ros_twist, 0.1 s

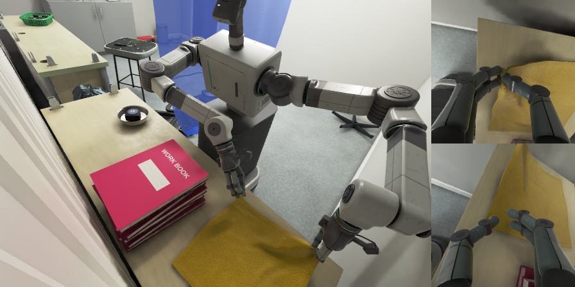R 451 390 72, 9 71 -70, 88 27 38, 15, tips 0 -15 144, 12 15 146, -12 20 146. L 439 666 78, 4 6 -100, 99 10 5, 0, tips 0 5 142, 12 -10 145, -12 -8 145. Camera 832 559 633, -57 -48 -67, -71 70 11

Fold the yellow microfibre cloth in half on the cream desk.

right_twist: {linear: {x: -0.022, y: 0.008, z: -0.038}, angular: {x: 0.06, y: 0.31, z: -0.28}}
right_gripper: {position: 0.043}
right_thumb: {thumb_x: 0.000, thumb_y: -0.009, thumb_z: 0.002}
right_index: {index_x: 0.000, index_y: 0.000, index_z: 0.000}
right_middle: {middle_x: 0.000, middle_y: 0.000, middle_z: 0.000}
left_twist: {linear: {x: 0.000, y: 0.000, z: 0.000}, angular: {x: 0.00, y: 0.00, z: 0.00}}
left_gripper: {position: 0.000}
left_thumb: {thumb_x: 0.000, thumb_y: 0.000, thumb_z: 0.000}
left_index: {index_x: 0.000, index_y: 0.000, index_z: 0.000}
left_middle: {middle_x: 0.000, middle_y: 0.000, middle_z: 0.000}
